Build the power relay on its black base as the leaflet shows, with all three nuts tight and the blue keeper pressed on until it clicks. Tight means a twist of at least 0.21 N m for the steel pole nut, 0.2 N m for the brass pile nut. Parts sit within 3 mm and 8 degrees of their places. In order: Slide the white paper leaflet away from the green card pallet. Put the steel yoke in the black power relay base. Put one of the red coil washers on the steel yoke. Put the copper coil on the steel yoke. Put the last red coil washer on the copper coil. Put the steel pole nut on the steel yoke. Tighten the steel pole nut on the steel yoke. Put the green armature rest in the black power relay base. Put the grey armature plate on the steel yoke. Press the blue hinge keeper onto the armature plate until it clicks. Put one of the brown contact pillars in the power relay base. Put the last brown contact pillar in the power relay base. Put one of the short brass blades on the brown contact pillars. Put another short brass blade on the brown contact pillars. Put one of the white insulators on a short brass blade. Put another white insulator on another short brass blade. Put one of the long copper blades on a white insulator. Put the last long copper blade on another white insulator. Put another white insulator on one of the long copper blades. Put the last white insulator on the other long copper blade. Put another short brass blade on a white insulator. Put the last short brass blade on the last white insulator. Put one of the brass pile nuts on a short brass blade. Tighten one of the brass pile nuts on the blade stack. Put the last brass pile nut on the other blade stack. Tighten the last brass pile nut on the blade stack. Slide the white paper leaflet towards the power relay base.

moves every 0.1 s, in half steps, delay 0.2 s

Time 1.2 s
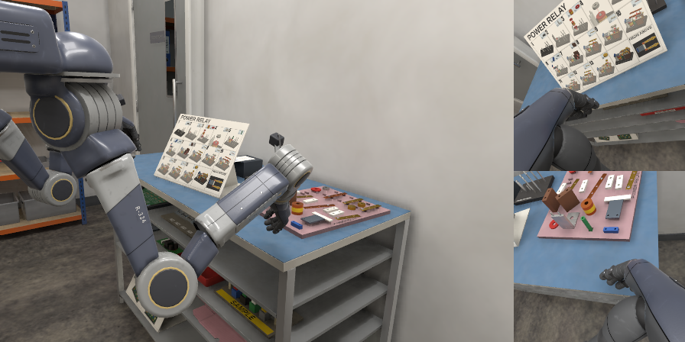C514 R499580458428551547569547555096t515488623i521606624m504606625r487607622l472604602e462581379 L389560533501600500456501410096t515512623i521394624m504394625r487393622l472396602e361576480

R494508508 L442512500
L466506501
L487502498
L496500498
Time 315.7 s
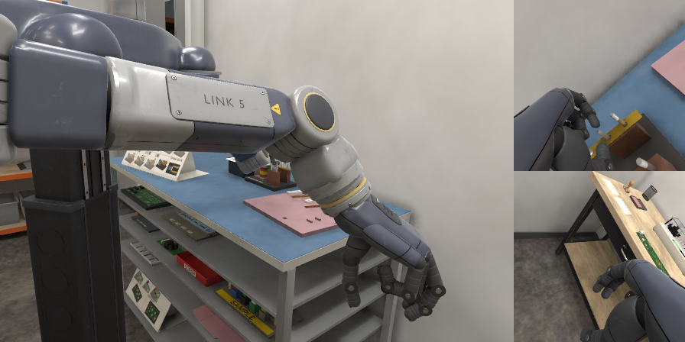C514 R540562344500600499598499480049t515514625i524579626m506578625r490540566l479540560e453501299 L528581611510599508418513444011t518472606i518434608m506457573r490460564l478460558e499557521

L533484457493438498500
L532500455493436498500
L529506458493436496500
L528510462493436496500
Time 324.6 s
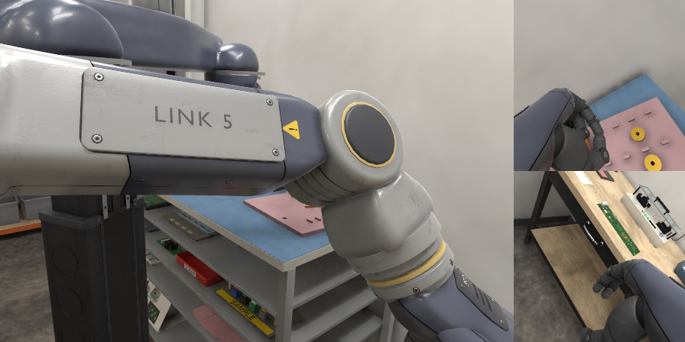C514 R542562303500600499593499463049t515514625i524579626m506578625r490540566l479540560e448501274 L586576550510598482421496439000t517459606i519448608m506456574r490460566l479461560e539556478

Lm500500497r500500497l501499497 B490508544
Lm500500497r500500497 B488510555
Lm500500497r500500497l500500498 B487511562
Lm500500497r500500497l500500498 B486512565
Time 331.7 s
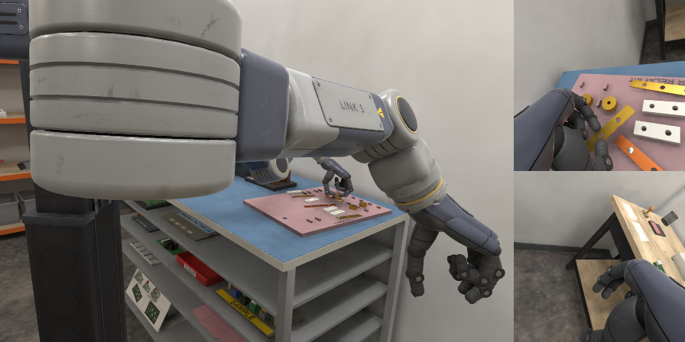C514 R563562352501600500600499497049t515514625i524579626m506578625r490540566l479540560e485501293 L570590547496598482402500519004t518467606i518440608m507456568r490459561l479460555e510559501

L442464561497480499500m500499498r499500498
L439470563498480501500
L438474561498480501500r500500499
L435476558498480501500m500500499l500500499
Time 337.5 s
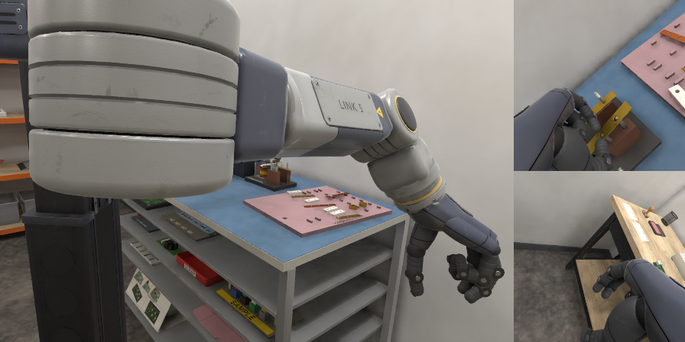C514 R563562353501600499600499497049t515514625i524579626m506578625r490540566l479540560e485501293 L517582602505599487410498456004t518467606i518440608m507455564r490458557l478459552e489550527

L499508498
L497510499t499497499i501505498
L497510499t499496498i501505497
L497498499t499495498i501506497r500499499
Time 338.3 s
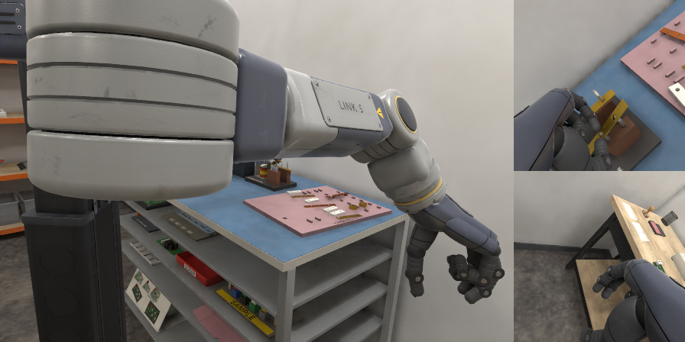C514 R563562353501600500600499497049t515514625i524579626m506578625r490540566l479540560e485501293 L517583602505599487410498456003t518466605i518441608m507455563r490457556l478458551e489550526

hold
L499488498t499497499i500506497m500499499
L499476498
L499468498t500498499i500505497
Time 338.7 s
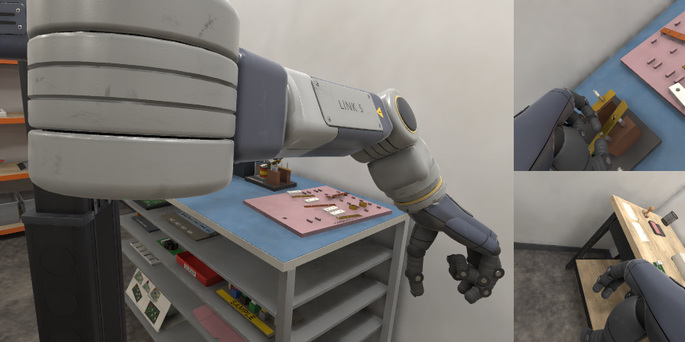C514 R563562353501600499600499497049t515514625i524579626m506578625r490540566l479540560e485501293 L517582602505599487410498456003t518466606i519441609m507455563r490457556l478458551e489550527

L496468498t501497499i501504498m500500501
L496468498t501497499i500502499
L499500498t500499502i500501502m500502512r500503510l501503509
L499512498t500498502i500502502
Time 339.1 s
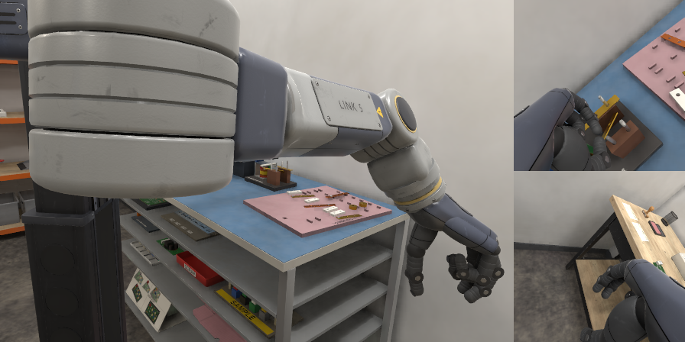C514 R563562353501600499600499497049t515514625i524579626m506578625r490540566l479540560e485501293 L517577602505599487410498456000t518463605i519446606m507455563r490457556l478458551e490547528

Lt500498502i500502502
Lt500496500
Lt500495500
Lt500498499i500503499
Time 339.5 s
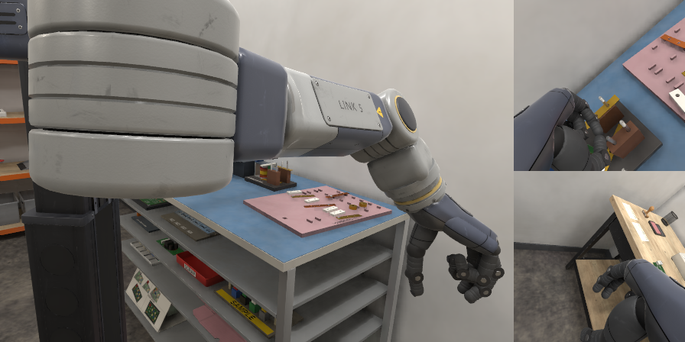C514 R563562353501600499600499497049t515514625i524579626m506578625r490540566l479540560e485501293 L517578602505599487410498456000t518460607i519448608m507457574r490460566l479461560e490548527

L499484496t500496497i501506497m500500498r500500498l500499498
L501464494t501493495i502509495m500500497r500500497l501500497
L511452473500504500500t501490494i502510494m500500497l501499497
L520450443503506501500i502509494m500500497r500500497l501499497
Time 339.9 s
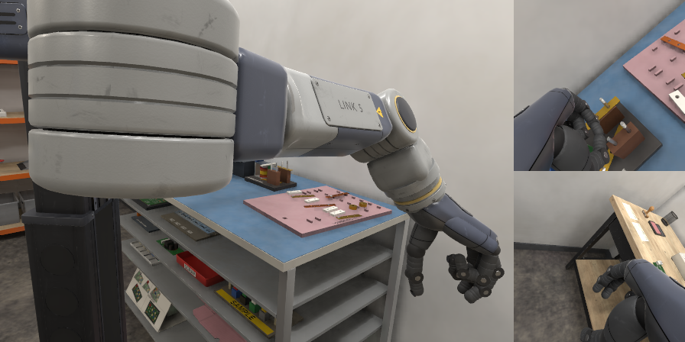C514 R563562353501600499600499497049t515514625i524579626m506578625r490540566l479540560e485501293 L518573601505599487410498456000t517460606i519450608m507457572r490460564l479461557e490547528

L530454419503508501500m500500497r500500497
L536458403501510502500m500500497l500500498
L539464397501512502500m500500497r500499497l500500498
L537470398501512502500m500500497l500500498
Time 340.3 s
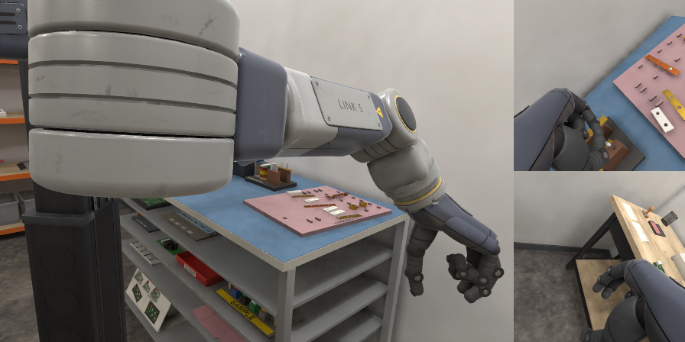C514 R563562353501600499600499497049t515514625i524579626m506578625r490540566l479540560e485501293 L525563583503599489407499462000t517460606i519450608m507456568r490460561l479460555e497553520

L531476414500510500500m500500497r500499497l500499498
L525480433500508500500m500500497r500499497l500499498
L520482443500508500500m500500497l500499498e491520487
L521482445500508500500m500499498r500499498e453530505
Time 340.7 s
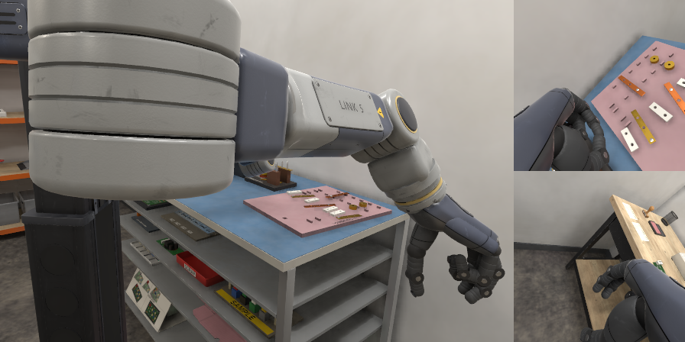C514 R563562353501600500600499497049t515514625i524579626m506578625r490540566l479540560e485501293 L531558567502600491405499468000t517460606i519450608m507456565r490459558l478459552e502558511

L525480430502508499500r500499499l500499499e432532514
L534476410503512501500r500499499e437524514
L539472397503514501500e454510514
L541468393500514500500e471498517
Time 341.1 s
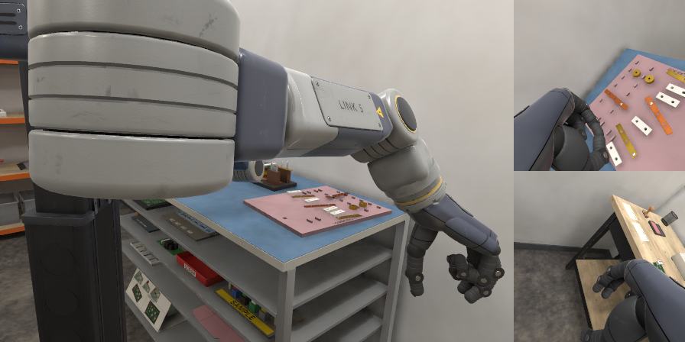C514 R563562353501600499600499497049t515514625i524579626m506578625r490540566l479540560e485501293 L538553548500600494403499476000t517460606i519450608m507456563r490457556l478458551e490564513

L540470394500514500500e487492516
L536472399502514499500m500499499e500488514
L534470400502512499500e510482515
L534468400502512499500e521472517
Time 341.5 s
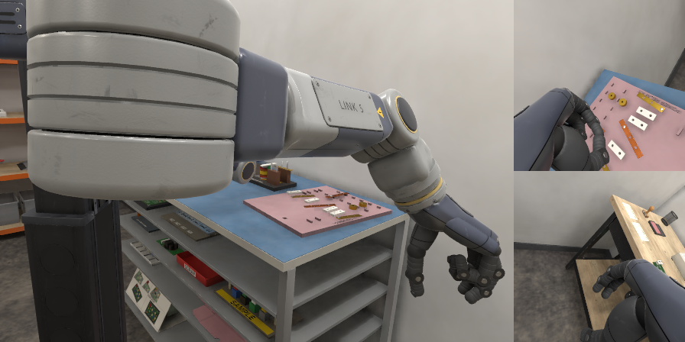C514 R563562352500600500600499497049t515514625i524579626m506578625r490540566l479540560e485501293 L546547528500600496401499486000t517460606i519450608m507455563r490457556l478458551e487563516

L536466399502512499500e526462524
L539466397502512499500e525448534
L538468395502512499500e529436536
L535472397502510499500e534430530
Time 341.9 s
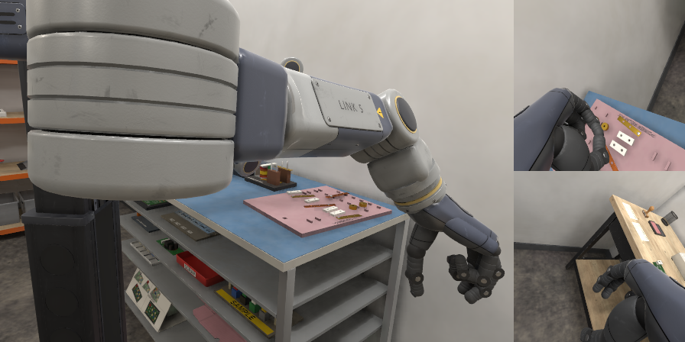C514 R563562352501600500600499497049t515514625i524579626m506578625r490540566l479540560e485501293 L554540505499600498400499495000t517460606i519450608m507455562r490457556l478458551e492554522

L531476409502508499500e536432522
L528480423501506497500e533436517
L521490445499506498500e521450513
L513500465e508466509
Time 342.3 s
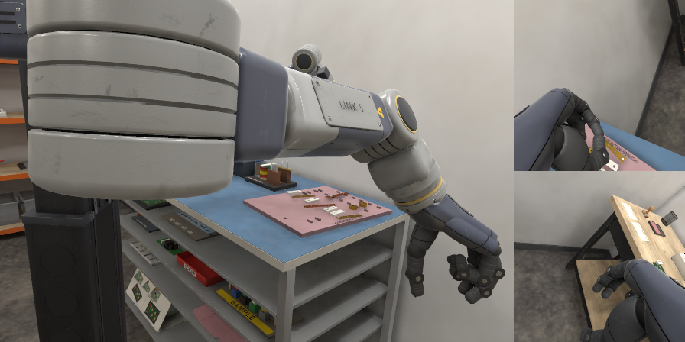C514 R563562352501600500600499497049t515514625i524579626m506578625r490540566l479540560e485501293 L562535484500600501400500501000t517460606i519450608m507455562r490457556l478458551e500539527

L506502484e504484502
Le502496499
hold
hold
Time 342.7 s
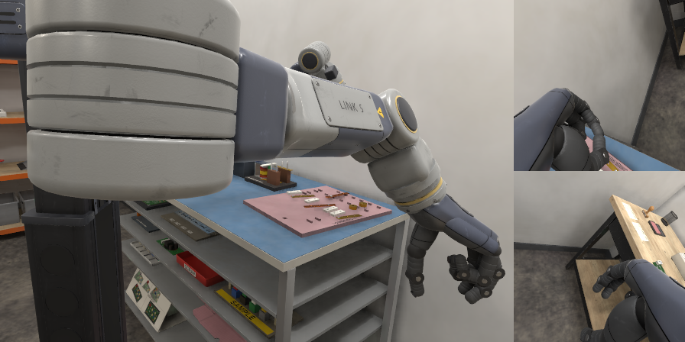C514 R563562352501600500600499497049t515514625i524579626m506578625r490540566l479540560e485501293 L564535480500600500400500503000t517460606i519450608m507455562r490457556l478458551e501534528

hold
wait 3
Le494488509
Le485470520
Le477454527
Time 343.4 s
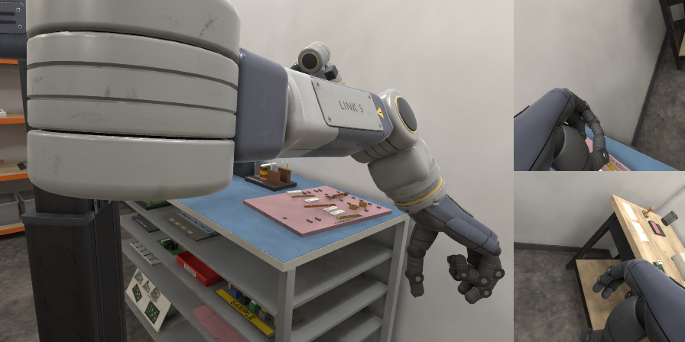C514 R563562352501600500600499497049t515514625i524579626m506578625r490540566l479540560e485501293 L564536480500600500400500503000t517460606i519450608m507455562r490457556l478458551e500533529

Le475448527
Le475452524
hold
hold
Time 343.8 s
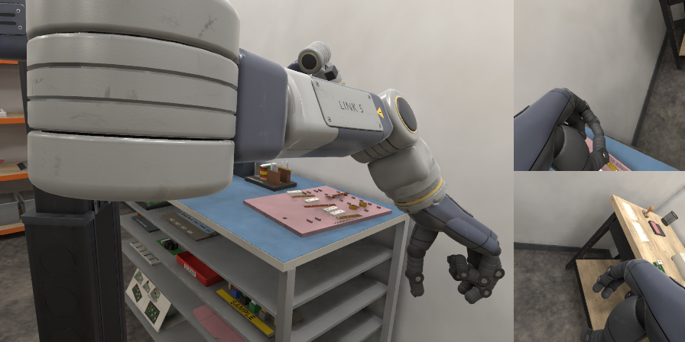C514 R563562352501600500600499497049t515514625i524579626m506578625r490540566l479540560e485501293 L564535480500600500400500503000t517460606i519450608m507455562r490457556l478458551e495523535

hold
hold
L495500503
L486506519502498499500
L475516538501496497500
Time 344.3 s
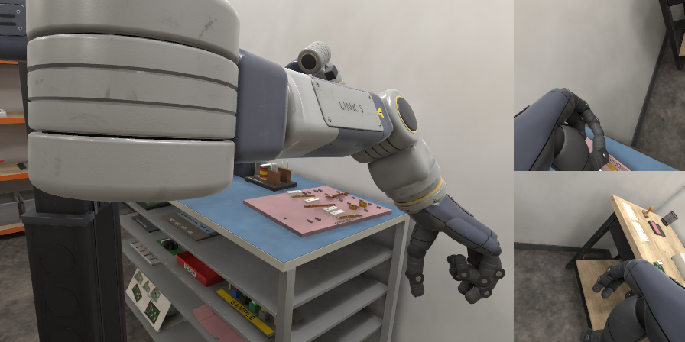C514 R563562352501600500600499497049t515514625i524579626m506578625r490540566l479540560e485501293 L563536480500600500400500503000t517460606i519450608m507455562r490457556l478458551e494522535

L463526556501492497500e433532516
L453532570501490497500e415538516
L444538578499488496500e397552509
L439542585499486496500e388560495
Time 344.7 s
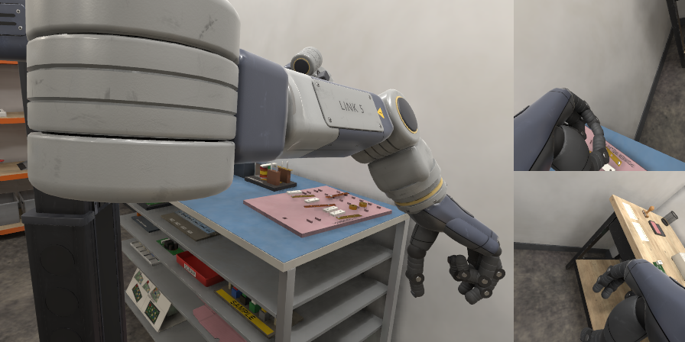C514 R563562352501600500600499497049t515514625i524579626m506578625r490540566l479540560e485501293 L557541492502600501400502497000t517460606i519450608m507455562r490457556l478458551e480529539

L440544586501484494500e387560482
L440546586501482494500e388560469
L441542588501482494500e412578448
L442538590503482493500e447604425
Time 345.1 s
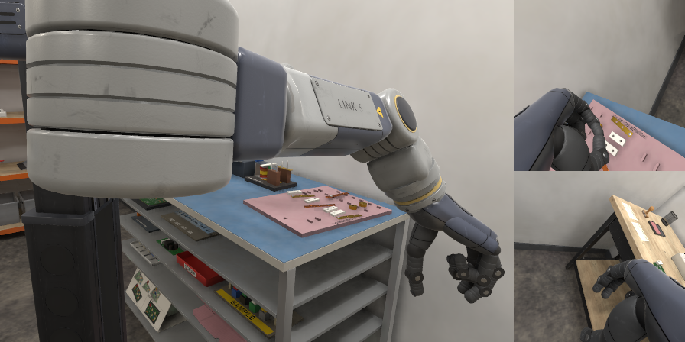C514 R563562353501600500600499497049t515514625i524579626m506578625r490540566l479540560e485501293 L544551511506600501401506485000t517460606i519450608m507455562r490457556l478458551e454543535

L445540590504480495500e477612409
L445542590502480496500e500602403
L442544590502482496500e515586403
L438544587504480495500e524570409
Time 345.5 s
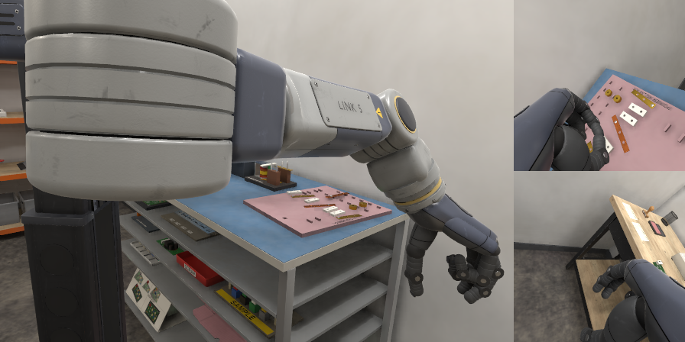C514 R563562353501600500600499497049t515514625i524579626m506578625r490540566l479540560e485501293 L533559529511599503404511473000t517460606i519450608m507455562r490457556l478458551e447566516

L435540587504480495500e530550427
L438538587504480495500e536534447
L443538587504482495500e539524462
L442540585504482495500e540516473
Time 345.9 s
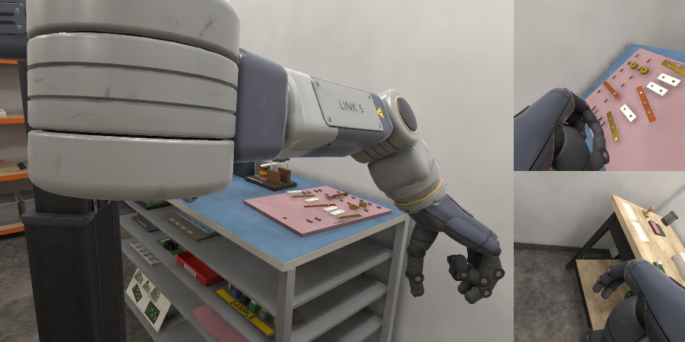C514 R563562352501600500600499497049t515514625i524579626m506578625r490540566l479540560e485501293 L520568549514599506410516459000t517460606i519450608m507455562r490457556l478458551e453578499

L440542583505482497500e537510483
L439542585505482497500e537504494
L440544586504484495500e531498506
L443544587502486496500e521494517
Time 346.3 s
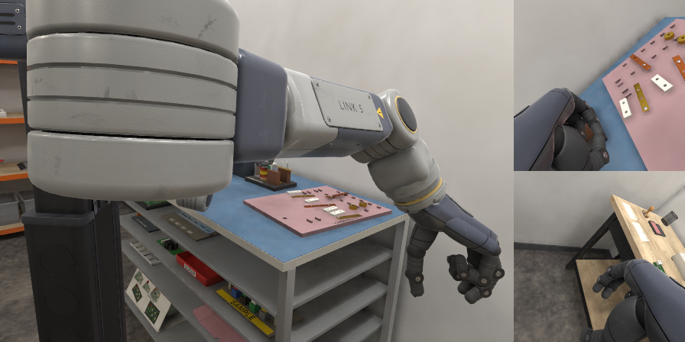C514 R563562353501600500600499497049t515514625i524579626m506578625r490540566l479540560e485501293 L508578568517598511417520448000t517460606i519450608m507455562r490457556l478458551e461581495

L450536579503486498500e516490523
L460528566503490498500
L469518547503492498500
L478510532
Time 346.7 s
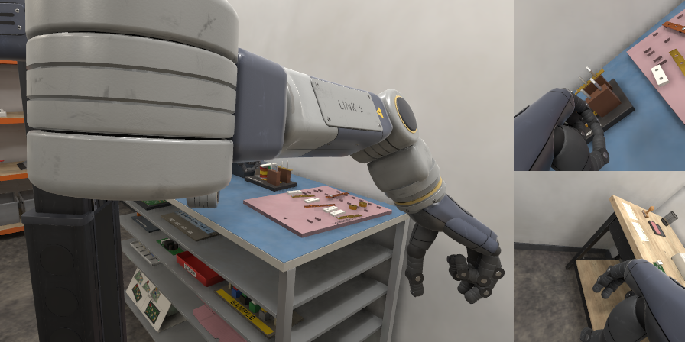C514 R563562353501600500600499497049t515514625i524579626m506578625r490540566l479540560e485501293 L496587586518597514424523440000t517460606i519450608m507455562r490457556l478458551e464579499

L490502517
L496498505
hold
hold
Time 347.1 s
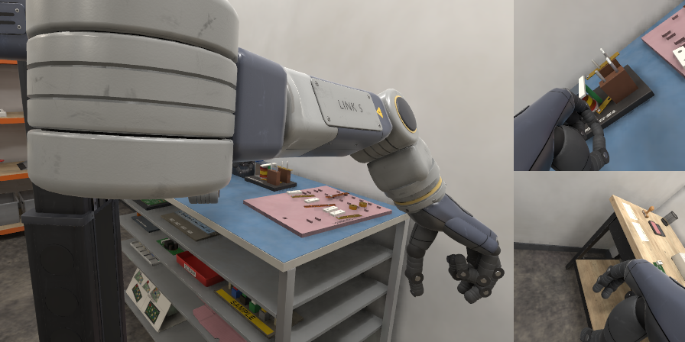C514 R563562353501600500600499497049t515514625i524579626m506578625r490540566l479540560e485501293 L492590592518597515425524438000t517460606i519450608m507455562r490457556l478458551e463578502

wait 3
L499498498
hold
hold
Lt501494497i501505497
Lt511487496i500498502m499502504r500500501
Lt529475495i496464514m498499533r500505513l502503505
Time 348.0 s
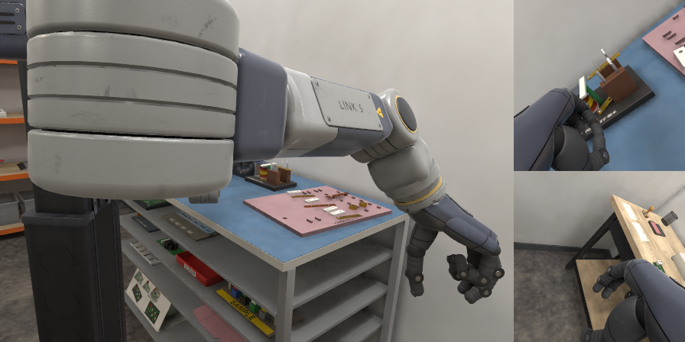C514 R563562353501600500600499497049t515514625i524579626m506578625r490540566l479540560e485501293 L492590592518597515425524438000t517460606i519450608m507455562r490457556l478458551e463578501

Lt540463487i501428505m496463561r498491548l501502528
Lt534457478i506421490m498406546r493444563l492473551
Lt515459471i509441477m499398513r489400534l480429539
Lt498469477i508473481r494409501l479418508
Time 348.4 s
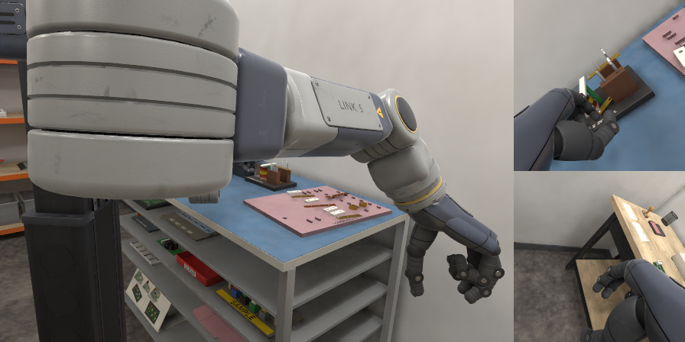C514 R563562353501600500600499497049t515514625i524579626m506578625r490540566l479540560e485501293 L492590592518597515425524438008t557427597i519385617m504423623r489452602l479461579e463578501

Lt494482485i503495496m501473484l486450491
Lt496494495i502506505m500499499r502488491l498485491
Lt497507509i502512510m500549518r502521512l501505503
Lt491516517i503521516m501597498r505576510l508541512
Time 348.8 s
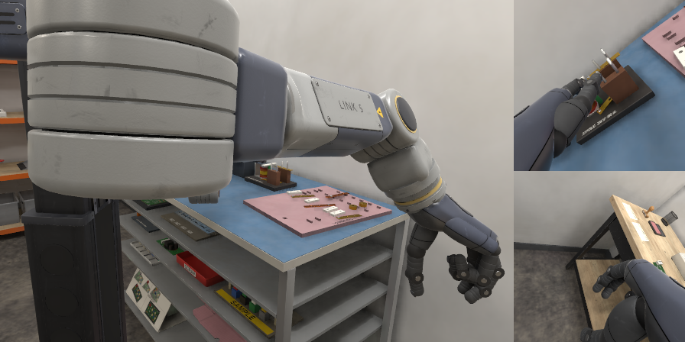C514 R563562353501600500600499497049t515514625i524579626m506578625r490540566l479540560e485501293 L492590592518597515425524438024t557396574i526362602m504352608r482362604l459385593e463578501

Lt481522519i502523515m501597458r507599472l516574489
Lt480518511m501559442r506574445l517569461
Lt484508504i500510505r503528444l515537454
Lt493505502i500504502
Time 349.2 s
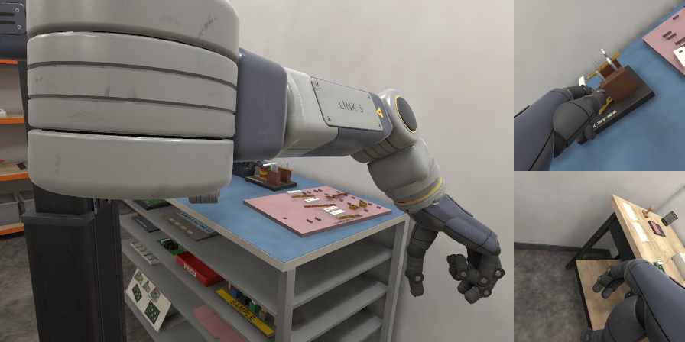C514 R563562353501600500600499497049t515514625i524579626m506578625r490540566l479540560e485501293 L492590592518597515425524438000t537418594i529387620m505460575r490463575l477462574e463578501

Lt498502500m500500493
L500500500m500499495l500500497
L507508507t500502500
L512516514502502499500l500500498
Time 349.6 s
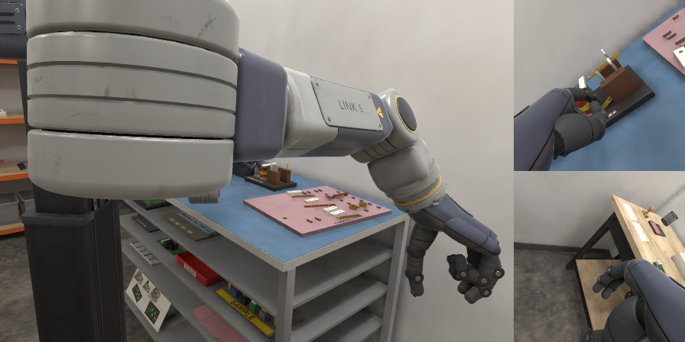C514 R563562353501600500600499497049t515514625i524579626m506578625r490540566l479540560e485501293 L493590592518597515425524438000t533420594i529390621m505460565r490462559l478463558e463578501

L515520519502506499500l500500498
L518522519502506499500
L518522519502506499500l500499499
L517522518502506499500l500499499
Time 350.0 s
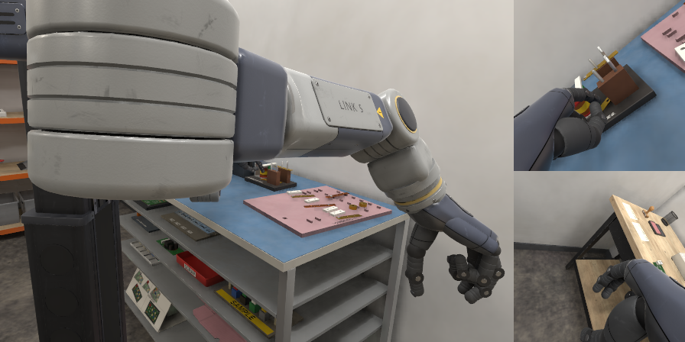C514 R563562353501600500600499497049t515514625i524579626m506578625r490540566l479540560e485501293 L496594596519597516424525440000t533422594i529390621m506459564r490462559l478463555e464577503

L517522518
L516520516502502499500
L515516512
L512512507
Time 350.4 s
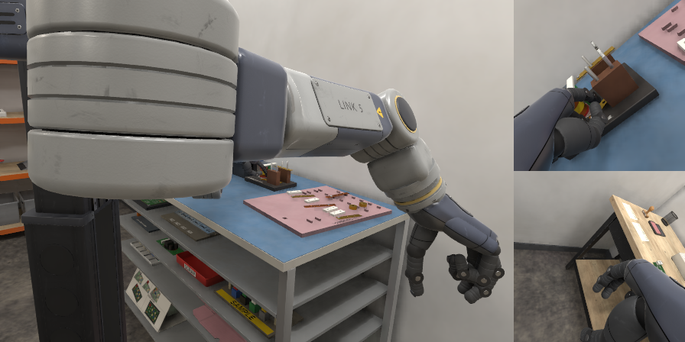C514 R563562353501600500600499497049t515514625i524579626m506578625r490540566l479540560e485501293 L500599600520597515422526443000t533422594i529390621m506459564r490462559l478462555e465575506

L507506503
hold
hold
hold
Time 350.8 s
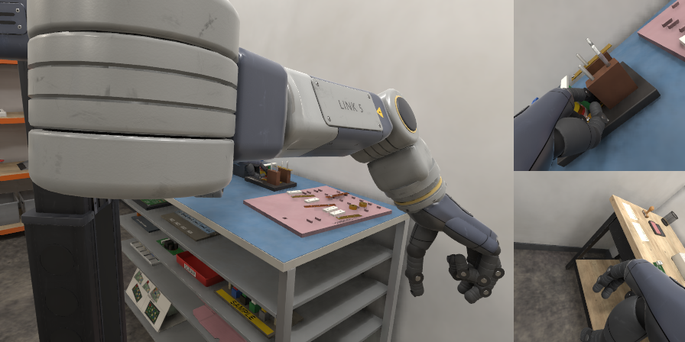C514 R563562353501600500600499497049t515514625i524579626m506578625r490540566l479540560e485501293 L503601601520597516422526443000t533422594i529390621m506459564r490462559l478462554e466575507

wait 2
L498500497
L498502497
L497504499
L497504499
L497502499
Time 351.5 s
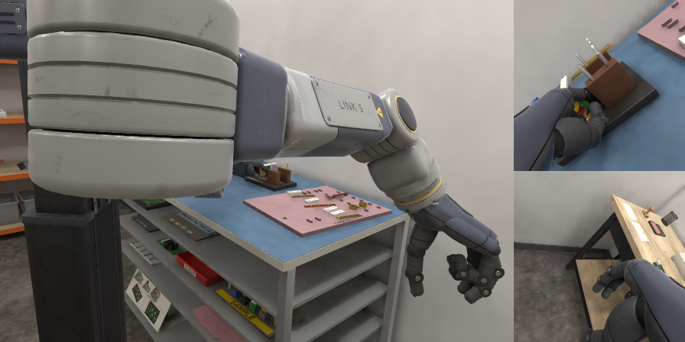C514 R563562353501600500600499497049t515514625i524579626m506578625r490540566l479540560e485501293 L502602601520597516422526443000t533422594i529390621m506459564r490462559l478462554e466575506

L499502498
L499504498
L499504498
L499504498
